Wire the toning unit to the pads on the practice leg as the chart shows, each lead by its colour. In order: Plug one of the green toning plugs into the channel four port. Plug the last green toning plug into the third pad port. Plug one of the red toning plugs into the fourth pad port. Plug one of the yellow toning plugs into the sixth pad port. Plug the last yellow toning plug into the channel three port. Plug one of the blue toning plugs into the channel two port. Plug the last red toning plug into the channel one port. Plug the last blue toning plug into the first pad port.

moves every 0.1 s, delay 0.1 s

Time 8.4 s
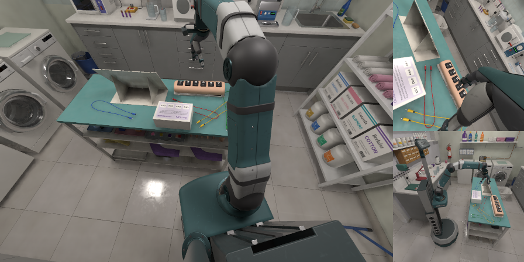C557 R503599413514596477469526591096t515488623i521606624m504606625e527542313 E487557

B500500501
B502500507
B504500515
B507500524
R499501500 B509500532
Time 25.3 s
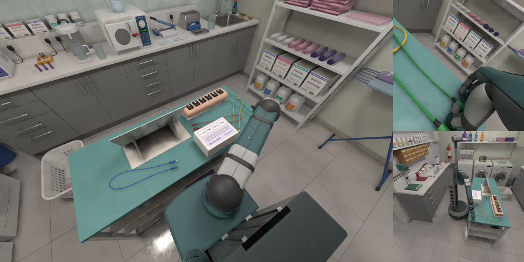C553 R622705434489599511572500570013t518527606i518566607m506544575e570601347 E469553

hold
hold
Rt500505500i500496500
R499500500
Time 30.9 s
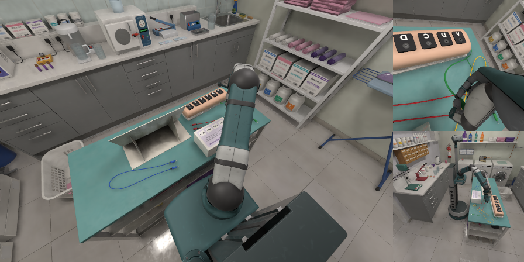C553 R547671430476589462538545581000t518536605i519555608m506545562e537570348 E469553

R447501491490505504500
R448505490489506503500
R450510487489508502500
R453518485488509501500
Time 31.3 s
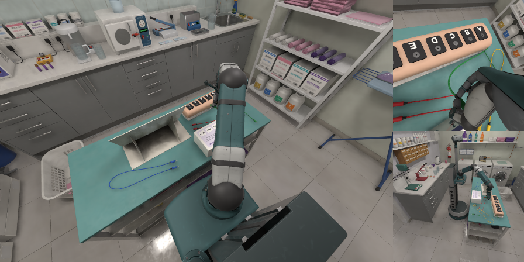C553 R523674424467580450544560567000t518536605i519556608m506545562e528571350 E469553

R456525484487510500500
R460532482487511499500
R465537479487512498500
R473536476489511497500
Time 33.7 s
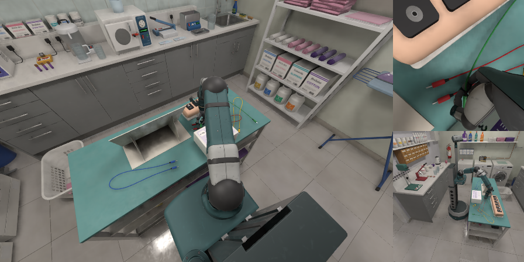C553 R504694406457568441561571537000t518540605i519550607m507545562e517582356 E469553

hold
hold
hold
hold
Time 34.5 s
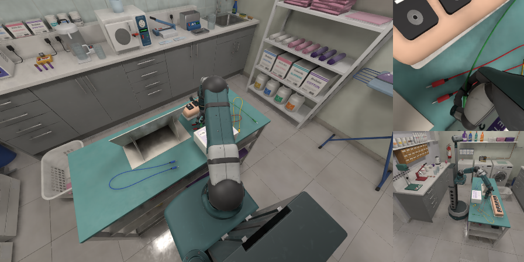C553 R505690408456569442560570538000t518540605i519550607m507545562e517580355 E469553

R519477524508500501500
R523485533509499501500
R525495536510499501500
R527500536511500501500
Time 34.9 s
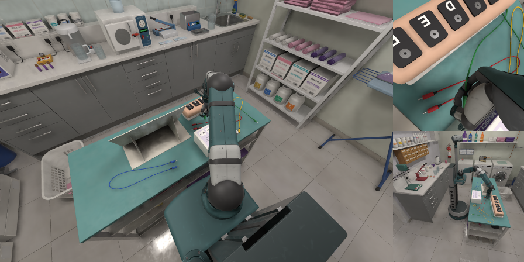C553 R514685420456574450559566546000t518540606i519550607m507545562e522579355 E469553

R531500534511500500500
R536500528511500500500
R539500523511501499500
R542501516511502499500
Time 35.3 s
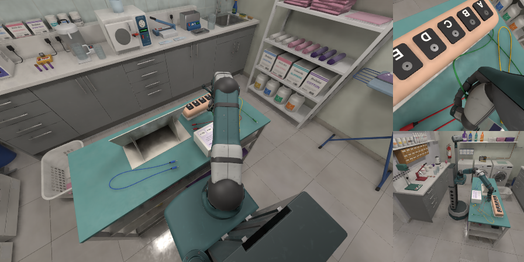C553 R530685433456582463560558556000t518540606i519550607m507545562e530583356 E469553

R545502511511502498500
R547501507510502498500
R547500505510503497500
R546501504510503497500
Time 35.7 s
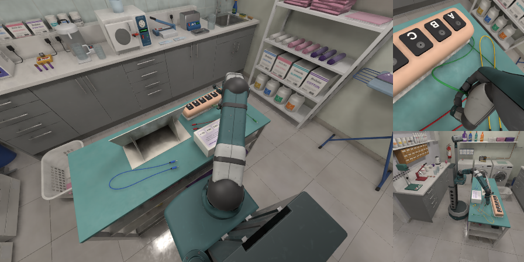C553 R549686437457587477563547561000t518540605i519550607m507545562e538582354 E469553

R545502504509502497500
R545501503509502496500
R546501502509502496500
R547501498510502495500
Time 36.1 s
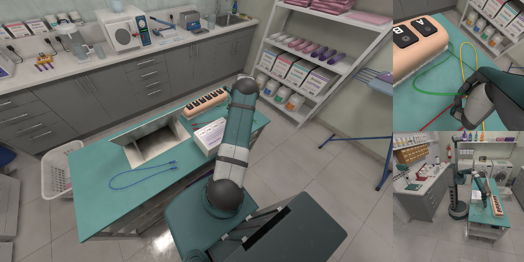C553 R565687438461591488567537564000t518540605i519550607m507545562e546581352 E469553

R548501495510502494500
R546500487510502493500
R542500479510501492500
R535500471511501491500
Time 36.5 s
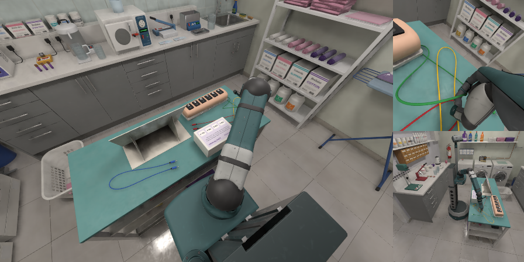C553 R584687434470595502571521567000t518540605i519550607m507545562e553578347 E469553

R529502466511501491500
R526508463510501491500
R523516466508501491500
R512527480505500494500
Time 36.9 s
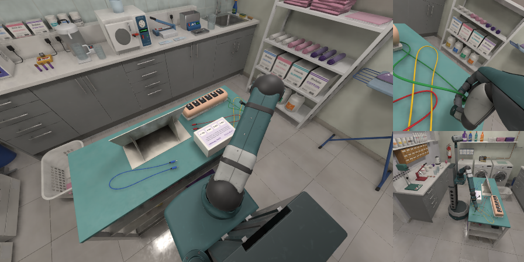C553 R595690421482597516573502568000t518540605i519550607m507545562e558572341 E469553

R500534496502499498500
R495532505
R495523506500499500500t501505498i501496498
R497512503500499500500t501506497i501495497
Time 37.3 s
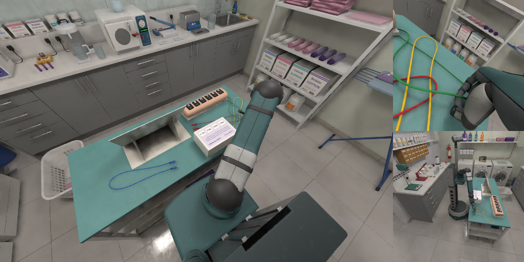C553 R594703421484597517572500569000t518540606i520550607m506545562e560580345 E469553

hold
hold
hold
hold
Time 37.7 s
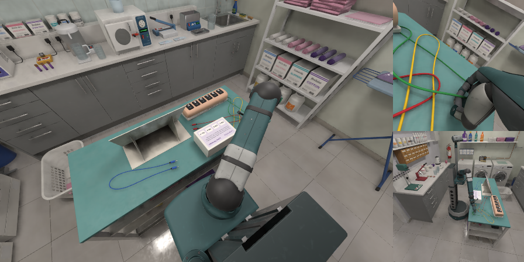C553 R594704421484597517572500569000t518540606i519550607m507545562e560581346 E469553

Rt501505498i501496498
Rt500500499i500502499m500499503
Rt500492502i499511501m500499507
Rt500489501i498515501m500497509
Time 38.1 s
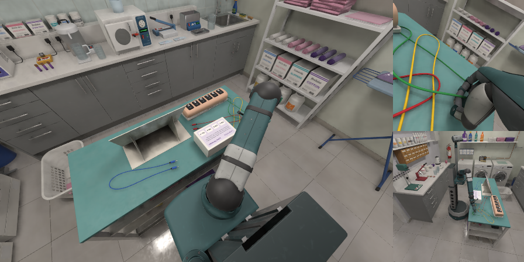C553 R594704421484597517572500569000t518536606i519557607m507543567e560581346 E469553

Rt500489502i498512501m500499508
Rt500493501m500501505
Rt500497499
Rt500499499
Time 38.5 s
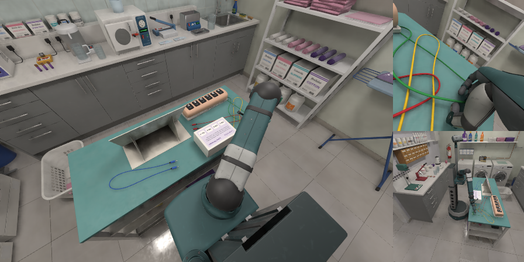C553 R594704421484597517572500569012t518528607i517566608m507543574e560581346 E469553

hold
hold
hold
R505485495500501500500
R510472489500503500500
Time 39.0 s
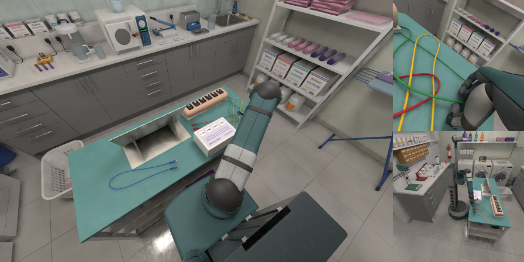C553 R594703421484597517572500569012t518527606i517566608m507544574e560579345 E469553

R516474483500504500500
R519487480500504500500
R514496487499503500500
hold
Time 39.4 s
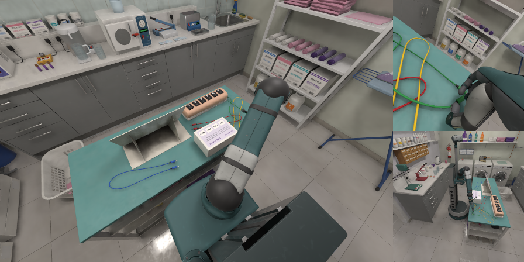C553 R601695414485597518576500565012t518527606i517566608m507544574e562573340 E469553

R501500499
R500501499500500500500
hold
hold
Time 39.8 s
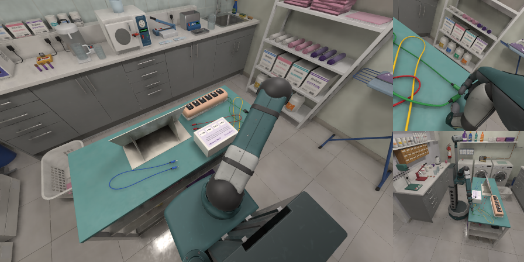C553 R601695414485597518576500565012t518527606i517566608m507544574e562573340 E469553

R500500502498492494500
R501499503496484487500
R502499504494476481500
R503498505493473477500
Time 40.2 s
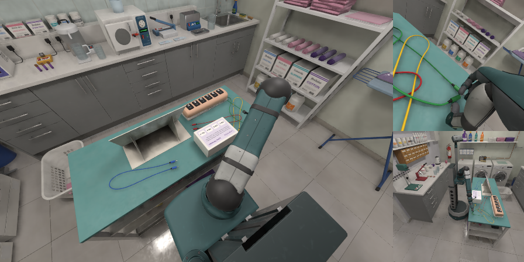C553 R602695414494599512566494575012t518527606i517566608m507544574e561573340 E469553

R503499506493471475500
R503499505492471474500
R503501505492472473500
R502501505492473473500
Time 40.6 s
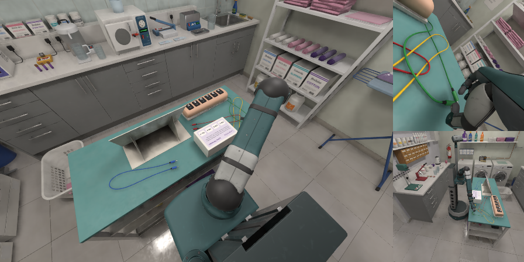C553 R605694416531595505521488597012t518527606i517566608m507544574e561574342 E469553

R502501504492475474500
R502500503492478477500
R502501502494483481500
R501501502496488486500
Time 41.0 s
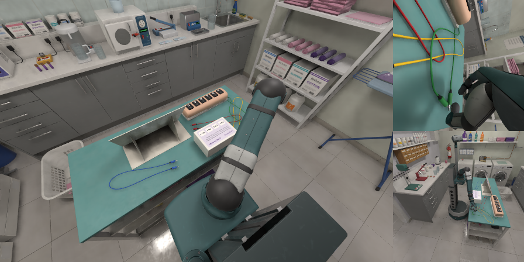C553 R607694418556582509490496599012t518527606i517566608m507544574e560576343 E469553

R501500501498493492500
hold
hold
R500500500
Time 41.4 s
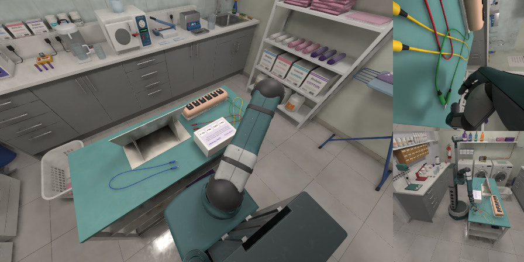C553 R607694418563577512481500598012t518527606i517566608m507544574e560576343 E469553

R500501500
R500507499
R500513498500500500500
R500517499
R500517499
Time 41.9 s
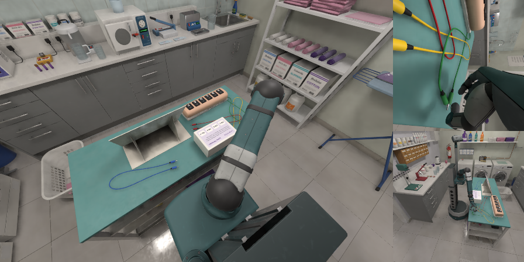C553 R607698418563577512481500598012t518527606i517566608m507544574e560580345 E469553

R500514500
R500511500
R500509501
R499508500
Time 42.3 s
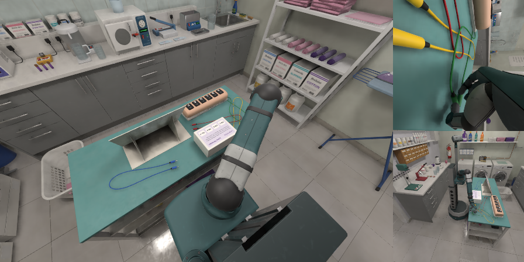C553 R607703418563577512481500598012t518527606i517566608m507544574e561584346 E469553

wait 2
R500503500
hold
Rt501505500i501496500
R500502499
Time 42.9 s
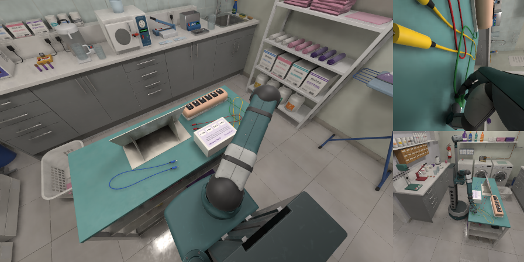C553 R607704418563576512481500598011t517528606i517566607m507544574e562584347 E469553

Ri501495500
Ri500496500
Ri500496501
R500502499t500502501i500496501
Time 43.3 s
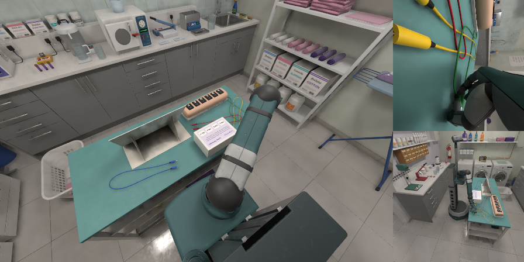C553 R607704418563576512481500598005t517532606i518561607m507544574e562584347 E469553

Rt500503501i500496501
Rt500503500i500495500
Rt500498500i500497500
Rt501501498i501497498m500500499
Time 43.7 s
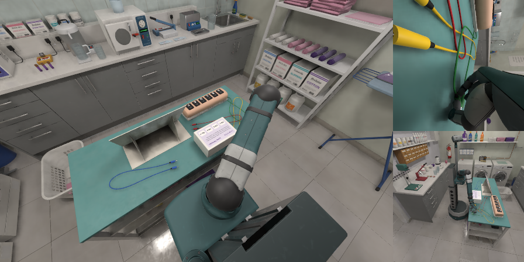C553 R607704418563576512481500598002t517534607i518558608m507544574e562584347 E469553

R500502498t501505497i501495497m500500497
R500500498t501509496i501493496
Rt501508497m500500497
Rt501507497i501493497m500500497
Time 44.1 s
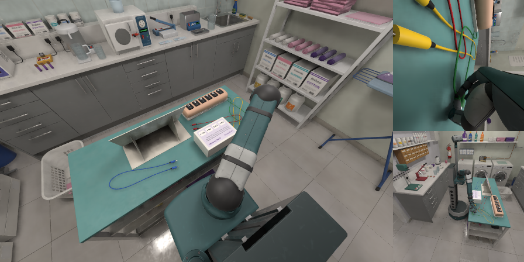C553 R607704418563577512481500598001t518534606i518557607m507544571e561584347 E469553

R500500500t501504498i501496498m500500497
Ri501497499m500500497
R500500500500501501500m500500497
R500500500499505507500t500503499m500500497
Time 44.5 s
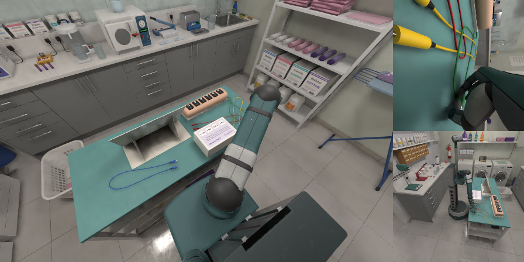C553 R607704418563577512481500598001t518534606i519557608m507544567e561584347 E469553

R501500500498510514500m500500497
R501499501498514518500
R501499501499516518500
R501499500500517518500
